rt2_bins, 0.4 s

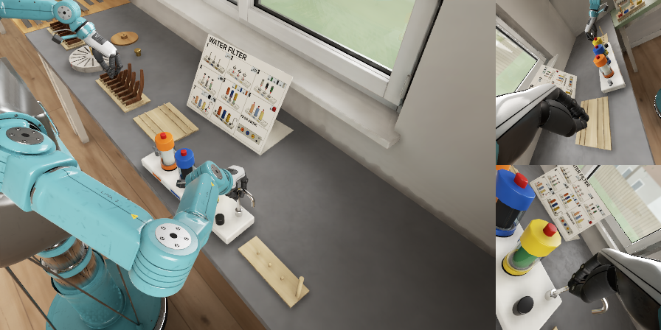R 457 -305 136, 13 -8 -99, 92 38 9, 0, tips 16 42 123, 23 47 124, 5 55 125. L 405 317 248, -1 0 -100, -58 82 1, 0, tips 15 -43 123, 24 -50 125, 6 -51 124. Base. Camera 70 -820 948, 44 53 -73, 77 -64 0

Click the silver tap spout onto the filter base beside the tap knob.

0 128 127 125 128 128 128 255 128 128 128 128 128 128 128 128 128 128 128 128 128 128 128 255 128 128 128 128 128 128 128 128 128 128 128 128
